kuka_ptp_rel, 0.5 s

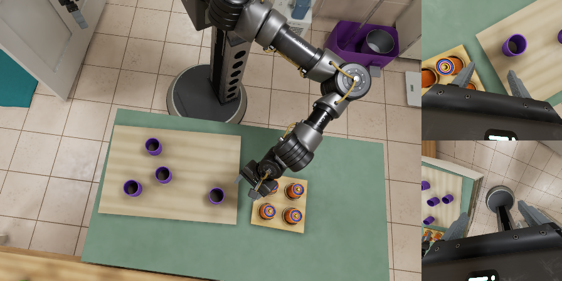R joints 134 -9 -108 86 -67 45 -173, 454 60 427, 0 0 -100, 0 -100 0, 110. L joints 102 128 -111 106 -58 -9 -96, 179 708 121, 36 13 -92, 34 -94 0, 73. Torso joints 875. Camera 363 748 1101, -14 -25 -96, -91 41 3

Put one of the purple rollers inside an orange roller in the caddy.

R: PTP_REL {A1 0.13, A2 -0.07, A3 -0.01, A4 -0.15, A5 -0.06, A6 0.18, A7 -0.09}
L: PTP_REL {A1 4.23, A2 -11.97, A3 -9.88, A4 -5.51, A5 4.83, A6 4.51, A7 -9.36}
SET_torso({t1 -1.0})
